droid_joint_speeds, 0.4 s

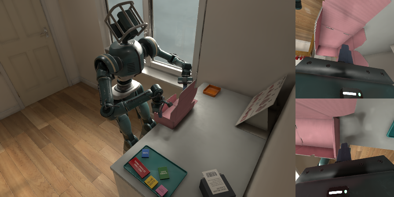R joints 55 37 -54 107 69 -102 41, 442 -142 122, 3 13 -99, 29 -95 -12, 0. L joints 16 55 -23 121 73 -67 145, 425 191 109, 32 -55 -77, 93 34 14, 0. Torso joints 454. Base. Camera 989 -871 920, -54 61 -59, 77 64 -4

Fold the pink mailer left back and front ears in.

[0.25, -0.23, -0.39, -0.14, -0.03, -0.05, 0.63, 1.00, -0.08, -0.10, 0.14, -0.54, 0.22, 0.24, -0.06, 1.00, 0.000, 0.000, 0.000, 0.000]
